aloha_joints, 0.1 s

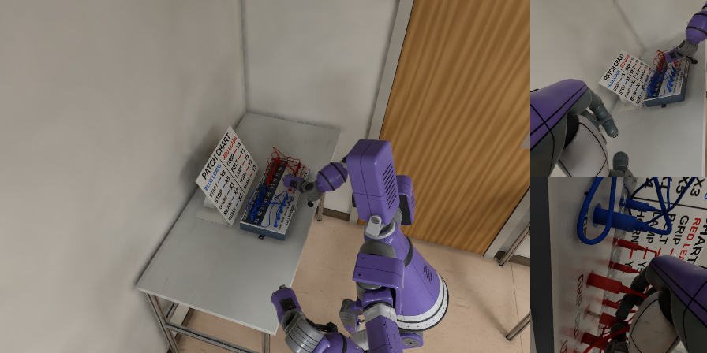R joints 95 71 -101 115 -3 -80 38, 506 -452 92, 17 -89 -42, 98 19 0, 1, tips 18 34 106, 19 56 108, 6 45 64, -10 43 57. L joints 103 112 -41 106 145 -86 -40, 288 381 415, 16 -22 -96, -59 76 -27, 10, tips 18 -29 106, 18 -65 107, 6 -43 75, -10 -40 66. Torso joints 440. Base. Camera 158 894 1466, 25 -67 -70, -94 -34 -1
[1.791, 1.946, -0.721, 1.846, 2.536, -1.496, -0.703, 0.11, 0.018, -0.029, 0.106, 0.018, -0.065, 0.107, 0.006, -0.043, 0.075, -0.010, -0.040, 0.066, 1.651, 1.244, -1.769, 2.002, -0.055, -1.400, 0.663, 0.01, 0.018, 0.034, 0.106, 0.019, 0.056, 0.108, 0.006, 0.045, 0.064, -0.010, 0.043, 0.057, 0.440, 0.000, 0.000, 0.000]

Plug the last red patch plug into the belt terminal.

[1.791, 1.946, -0.720, 1.846, 2.535, -1.496, -0.703, 0.11, 0.017, -0.029, 0.106, 0.017, -0.065, 0.107, 0.006, -0.044, 0.074, -0.010, -0.041, 0.065, 1.640, 1.237, -1.772, 1.994, -0.065, -1.401, 0.674, 0.00, 0.018, 0.038, 0.104, 0.020, 0.052, 0.105, 0.007, 0.045, 0.064, -0.010, 0.043, 0.056, 0.440, 0.000, 0.000, 0.000]
